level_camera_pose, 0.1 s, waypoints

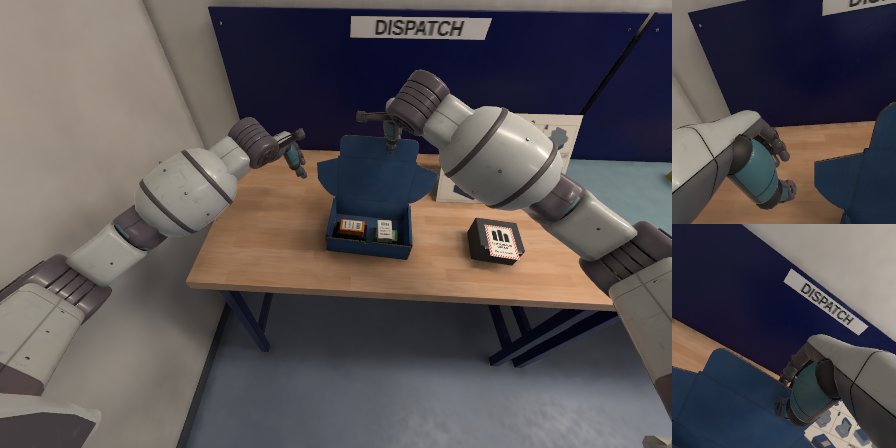R 149 413 645, 4 97 25, 14 -25 96, 15, tips 22 41 153, 30 75 154, 6 76 154. L -109 517 675, 37 91 18, 26 9 -96, 32, tips 22 -31 153, 30 -84 154, 6 -84 154. Base. Camera 695, 0 76 65, 100 0 0
R537603411504597525514475596015t500500500i500500500m500500500 L473629419537591518526509404032t500500500i500500500m500500500 B500500500

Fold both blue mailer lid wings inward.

R537603409505593537514463592008t500503500i500495500m500496500 Lt500499500i500499500 B501500500
